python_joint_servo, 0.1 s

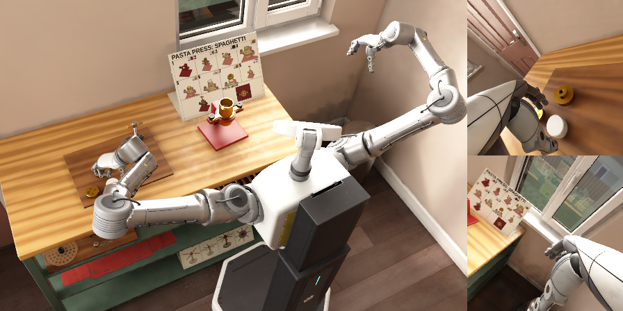R joints 42 147 -51 101 -31 55 155, 384 -543 348, 0 0 -100, 100 0 0, 104, tips 9 -10 133, 25 112 135, 7 113 135, -11 113 131. L joints 111 102 -125 134 55 -74 110, 516 491 87, -1 0 -100, -65 -76 0, 69, tips 12 -8 134, 26 -94 135, 7 -94 136, -11 -43 71. Torso joints 579. Base. Camera -575 711 1554, 51 -36 -78, -51 -86 6
right.servo_j([0.725, 2.561, -0.882, 1.765, -0.540, 0.961, 2.697])
right.gripper.move(0.104)
right.move_thumb(0.009, -0.010, 0.133)
right.move_index(0.025, 0.112, 0.135)
right.move_middle(0.007, 0.113, 0.135)
right.move_ring(-0.011, 0.113, 0.131)
left.servo_j([1.931, 1.777, -2.185, 2.347, 0.955, -1.295, 1.915])
left.gripper.move(0.069)
left.move_thumb(0.012, -0.008, 0.134)
left.move_index(0.026, -0.094, 0.135)
left.move_middle(0.007, -0.094, 0.136)
left.move_ring(-0.011, -0.043, 0.071)
torso.move(0.579)
base.move(0.000, 0.000, 0.000)

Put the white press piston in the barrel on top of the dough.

right.servo_j([0.724, 2.560, -0.882, 1.765, -0.541, 0.961, 2.697])
left.servo_j([1.924, 1.783, -2.185, 2.338, 0.945, -1.289, 1.908])
